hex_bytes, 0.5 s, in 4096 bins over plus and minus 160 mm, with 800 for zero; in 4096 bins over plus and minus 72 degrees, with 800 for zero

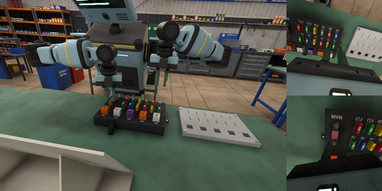R -140 290 539, 0 100 0, 99 0 17, 19. L 91 200 538, 0 100 0, 99 0 -17, 21. Base. Camera 371, 2 44 90, 100 -6 0

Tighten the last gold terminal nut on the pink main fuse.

7C07E97FE8058019BCD2B800800800800800800D0A800800800
